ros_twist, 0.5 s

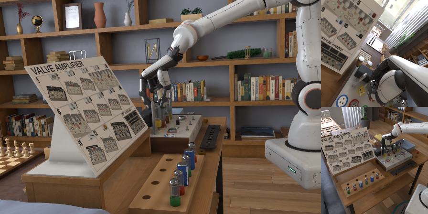R 591 -181 946, 0 0 -100, 90 -44 0, 24, tips 22 42 176, 33 88 178, 8 87 178, -14 61 80, -31 60 72. Base. Camera 700 1028 1178, -10 -98 -20, -99 12 -6

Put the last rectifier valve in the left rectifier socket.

twist: {linear: {x: -0.001, y: 0.001, z: -0.017}, angular: {x: 0.00, y: 0.00, z: 0.00}}
gripper: {position: 0.009}
thumb: {thumb_x: 0.000, thumb_y: 0.000, thumb_z: 0.000}
index: {index_x: 0.000, index_y: 0.000, index_z: 0.000}
middle: {middle_x: 0.000, middle_y: 0.000, middle_z: 0.000}
ring: {ring_x: 0.000, ring_y: 0.000, ring_z: 0.000}
little: {little_x: 0.000, little_y: 0.000, little_z: 0.000}
cmd_vel: {linear: {x: 0.000, y: 0.000}, angular: {z: 0.000}}
